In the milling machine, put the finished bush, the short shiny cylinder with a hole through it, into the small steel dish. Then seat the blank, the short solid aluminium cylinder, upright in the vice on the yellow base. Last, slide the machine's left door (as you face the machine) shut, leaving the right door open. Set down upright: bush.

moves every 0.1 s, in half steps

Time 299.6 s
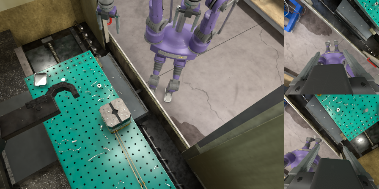C564 R472696436502600501403502526080e527681498 L562683429499600501403499525080e611681477

R500500500500500500497
R497512490495502503500
R490530476487506505496
R486548460482510508500
R479560448476512510495
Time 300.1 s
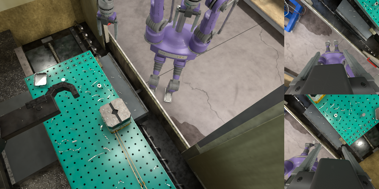C564 R470704430497600491405500530069e531680502 L562683429499600501403499525080e611681477

R476566440472514512500
R475570438470514513496
R475572438469514514500
R475570438469514514495
R475570438469516514500
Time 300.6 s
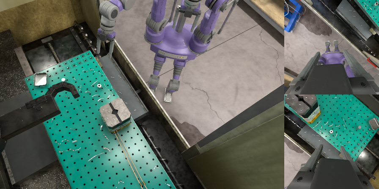C564 R463724413483592465410499543059e539678509 L562683429499600501403499525080e611681477

R473570439469516514496
R474570441470514515500
R474568441471514514496
R478562446470514513500
R482552457472514512500
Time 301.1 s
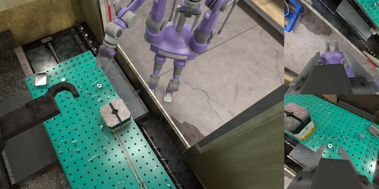C564 R457744397466576445417502555051e539678510 L562683429499600501403499525080e611681477

R487554470480510509500
R490562478
R494562485
R496554493
R500536500
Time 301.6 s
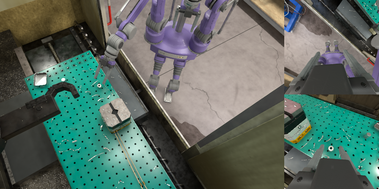C564 R455759392461572442418503557051e535679505 L561683429499600501403499525080e611681477

hold
hold
R500500500
R500502500500500500496
R498510497
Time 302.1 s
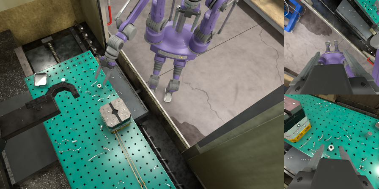C564 R455760392462572442418503557051e535679504 L562683429499600501403499525080e611681477

R496526493500500500493
R496536489
R496540489
R496536493
R498528497
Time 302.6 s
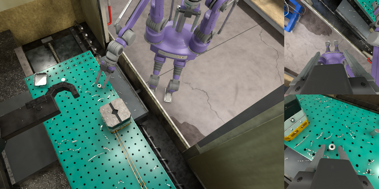C564 R454769390461572442418503557044e531680500 L562683429499600501403499525080e611681477

R499516498
hold
hold
R500500500500500500460
R500500500500500500460
R500500500500500500460
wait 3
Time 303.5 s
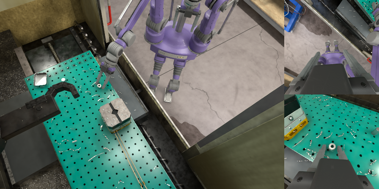C564 R454770390462572442418503557032e531681498 L562683429499600501403499525080e611681477

R500500500500500500468
hold
hold
hold
R500478500
R496460500
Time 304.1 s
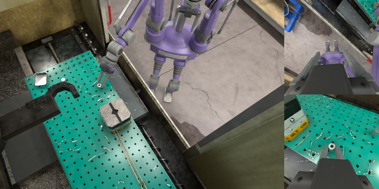C564 R454767390462572442418503557023e531680499 L561683429499600501403499525080e611682477

R472460503500504500500
R441470507500508500500
R415482508500510500500
R400490512500512500500
R394490513498512501500
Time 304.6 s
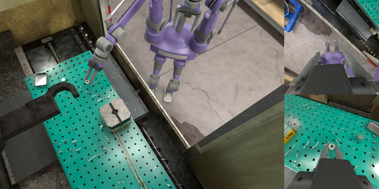C564 R434761392457572445423503564023e527682496 L562683429499600501403499525080e611681477

R391488513498514501500
R390488511500514500500
R391490513500514500500
R391492515501514502500
R391492515501514502500
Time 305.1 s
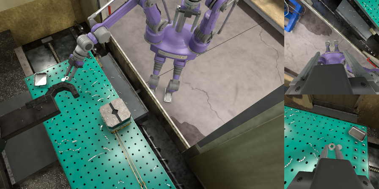C564 R405759395451572451432503573023e513688488 L562683429499600501403499525080e611681477

R391492515498514501500
R391490515498512501500
R391490513500512500500
R394490513501514502500
R403492513499514503500
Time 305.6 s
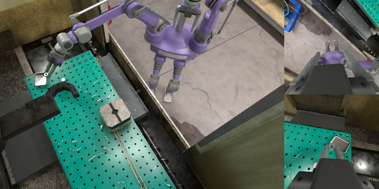C564 R376756398445572458441503581023e495700482 L561683429499600501403499525080e611681477

R414496511498514501500
R435512508
R456528507
R477532504499502503500
R494526501
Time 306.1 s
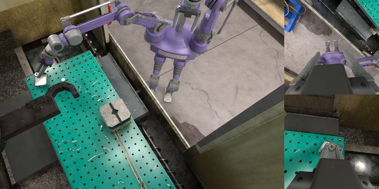C564 R363761400443571460446503584023e484712479 L561683429499600501403499525080e611681477

R502516499
hold
R500500500
hold
R500502500
R500512500
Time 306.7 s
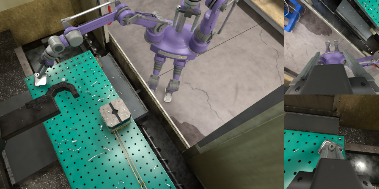C564 R363763400443571460446503584023e484712479 L562683429499600501403499525080e611681477

R500522500
R499526498
R499524498
R500518500
R500512500
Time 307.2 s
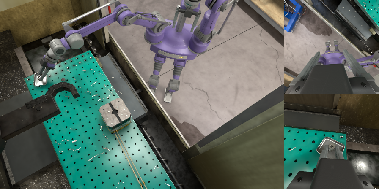C564 R363769400443571460446503584023e484713478 L562683429499600501403499525080e611681477

R500506500
hold
hold
R500500500502500499517
hold
hold
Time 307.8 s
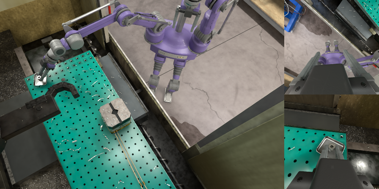C564 R363769400443572461446503584027e484713478 L562683429499600501403499525080e611681477

hold
hold
hold
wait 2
R500476500
R506452499500500500505
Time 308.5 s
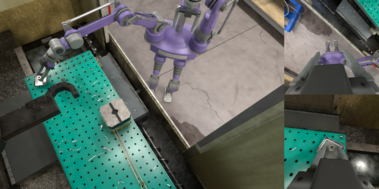C564 R363766400443572461446503584040e484713478 L561683429499600501403499525080e611682477

R528444500502498496500
R555450498505494493500
R577464497507492491500
R590480496507492489504
R596488494509492488500
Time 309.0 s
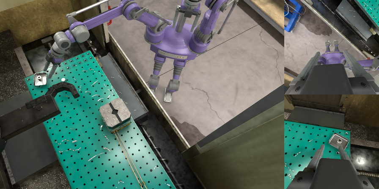C564 R381756399451578461441503581049e493703481 L562683429500600501403499525080e611681477

R594490494511492487500
R581492496509492488500
R568496497507492489500
R546508499505496493500
R527518498502498496505
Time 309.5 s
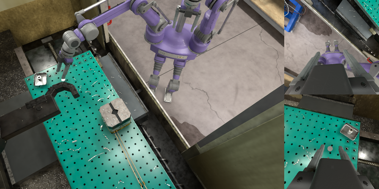C564 R399755398460584464437503578049e503695483 L562683429499600501403499525080e611681477

R511516498
hold
R500502500500500500497
hold
hold
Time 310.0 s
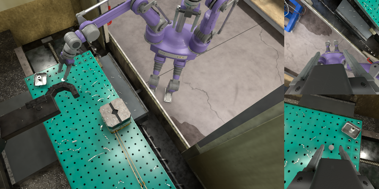C564 R400757398460584464437503577051e504694483 L562683429499600501403499525080e611681477

hold
hold
R495516499500500500496
R493532495500500500493
R491540493
R493540495
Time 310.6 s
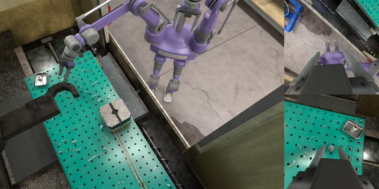C564 R398763397460584464437503577044e502696482 L562683429499600501403499525080e611681477

R495534496
R499524498
R500512500
hold
hold
R500500500500500500460
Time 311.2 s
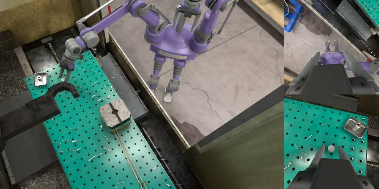C564 R398768397460584464437503577044e501697481 L562683429499600501403499525080e611681477

R500500500500500500460
R500500500500500500460
R500500500500500500466
hold
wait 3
R500480500
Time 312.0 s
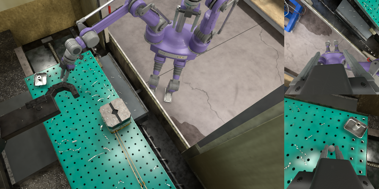C564 R398768397460584464437503577023e501697481 L562683429499600501403499525080e611681477

R502462499
R515456489500498500500
R532458479500494500500
R550462466500490500500
R565468457500488500500
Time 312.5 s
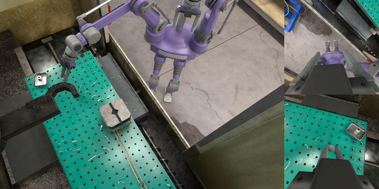C564 R404757393462585463434503575023e505695482 L562683429500600501403499525080e611681477

R576470451500486500500
R582468447500484500500
R586466445500484500500
R587464442500484500500
R587464442499484498500
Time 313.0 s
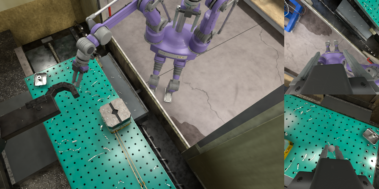C564 R426748379467585458424502565023e513691481 L562683429500600501403499525080e611681477

R585464443499484498500
R586466445498484501500
R586466445498484501500
R584466446500484500500
R583464444499484498500
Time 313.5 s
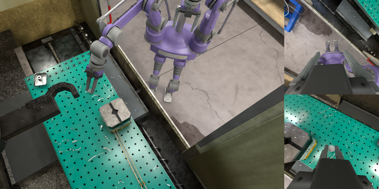C564 R449739365473585454415502553023e518690479 L562683429500600501403499525080e611681477

R585464443499484498500
R586466445500486500500
R584466449500486500500
R579468449498484501500
R569476452497484499500
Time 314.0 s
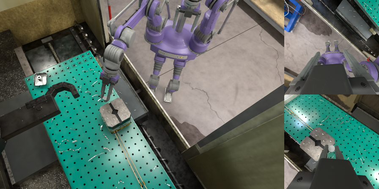C564 R471730351480585451409502541023e521694473 L562683429500600501403499525080e611681477

R561486457499484498500
R545504462500490500500
R528524465
R513534474
R502532483
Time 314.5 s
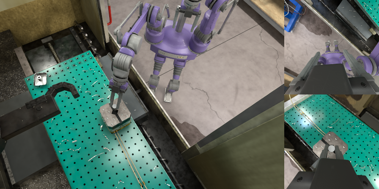C564 R481732342484585449406503534023e522698466 L562683429499600501403499525080e611681477

R497524490
R497516495
R499508498
hold
hold
hold
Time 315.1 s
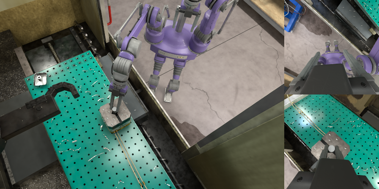C564 R481736340484585449406503534023e522699466 L562683429499600501403499525080e611681477

R500504500
R499508498
R499508498
R500510500
R500510500
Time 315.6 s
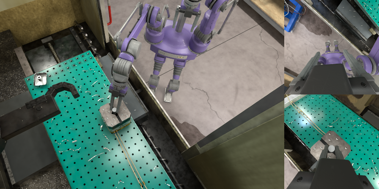C564 R481738340484585449406503534023e522698466 L562683429499600501403499525080e611681477

R500510500
R500510500
R500510500
R500510500
R500510500
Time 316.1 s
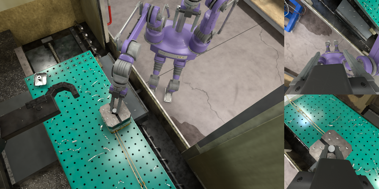C564 R481741340484585449406503534023e522698467 L562683429499600501403499525080e611681477

R500510500
R500510500
R500510500
R500510500
R500508500
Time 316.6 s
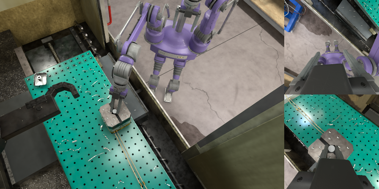C564 R481744340484585449406503534023e523697467 L562683429499600501403499525080e611681477

hold
hold
R500500500500500500517
hold
hold
hold
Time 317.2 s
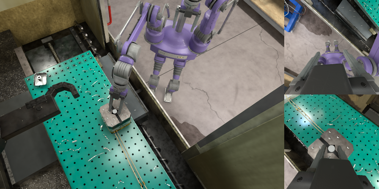C564 R481744340484584449406503534040e523697467 L562683429499600501403499525080e611681477

hold
hold
R500474504 L510510482497502502500
R499452514 L522522462493506504497
R498452540503504498500 L533530446490510506507
R496466565507506496500 L538534434486512508504
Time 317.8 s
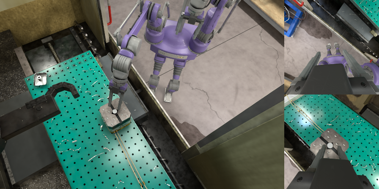C564 R480735346484586451407503536040e523696469 L567688420496600496405497530077e618680482

R493480587509508495500 L543540424484512509500
R493492602509510495500 L547544419483512510504
R493498606509512495500 L548546416483514510500
R495498605510512494500 L550546415483514510500
R495498605512512493500 L550546415483514510500
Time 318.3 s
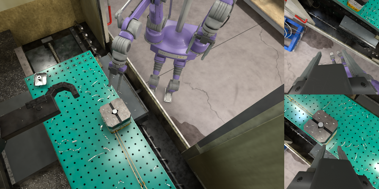C564 R479733373484590459411505545040e528684488 L580701398484597483410493542071e625678491

R495498605510512494500 L550544415482514508495
R495496605511510496500 L552544414482514508500
R495496605511510496500 L552544414483514510500
R492498605512512493500 L550544415483514510500
R494498604512512493500 L549544413483514510495
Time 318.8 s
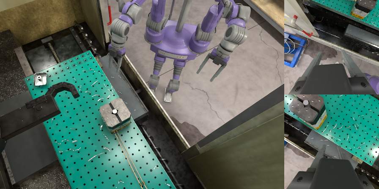C564 R477732401486594470416505554040e536679505 L593713374472592471417492555061e624678491

R495496605510512494500 L549546413483514510500
R495496605511510496500 L550546415483512510497
R494498604511510496500 L548544416483512510500
R493498599510510494500 L548544416483514510500
R496498588509510495500 L547544414483514510500
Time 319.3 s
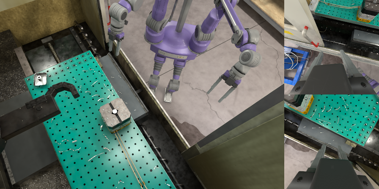C564 R476731428488597479422504563040e546678518 L606726351458583462426493567058e624680479

R497498574510508497500 L547544414484514509495
R497500558508506498500 L548544416484514509500
R497500541505506497500 L548544416483514510500
R500500523 L549544418483514510500
L547544419483514510495
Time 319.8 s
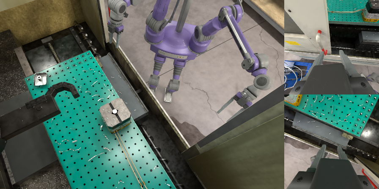C564 R476730439489598484425503566040e552678522 L619738328445572457436497577048e629687459

L538544427483512510500
L524544435484512509500
L506548443491508505500
L491552452
L480548463
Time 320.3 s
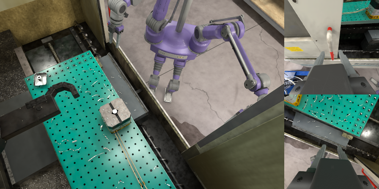C564 R476730439489598484425503566040e552678522 L622751312438565456442501581048e635699442

R498500501 L480536474
L488520488
hold
hold
hold
L483514491
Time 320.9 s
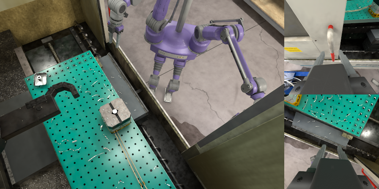C564 R476730439489598484425503566040e552678522 L620755310439565455442501581048e634702439

L469530483
L463538476
L464538475
L471532478
L479524484
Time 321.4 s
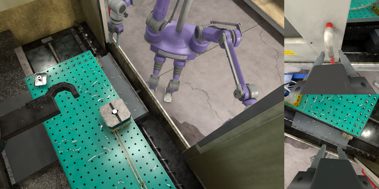C564 R476730439489598484425503566040e552678522 L611763304439565455442501581048e632707434

L488514491
hold
hold
L501500502498500501460
L500500500498500501460
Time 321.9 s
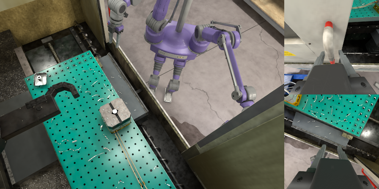C564 R476730439489598484425503566040e552678522 L609765303439565455442501581048e632708433

L500498500500500500460
L500498500500500500462
L500500500
hold
hold
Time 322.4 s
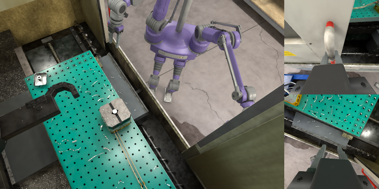C564 R476730439489598484425503566040e552678522 L610765302439565455441501581019e632708433

hold
L488500519
L477500536
L464500558
L455500573
